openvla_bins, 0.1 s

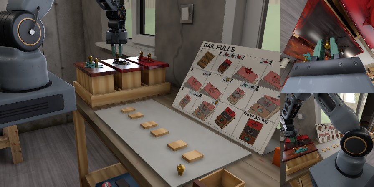R -111 -193 1162, 0 95 32, 99 3 -10, 19. Base. Camera 376, 0 -95 -32

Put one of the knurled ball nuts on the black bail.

128 128 128 128 87 114 75 128 128 128
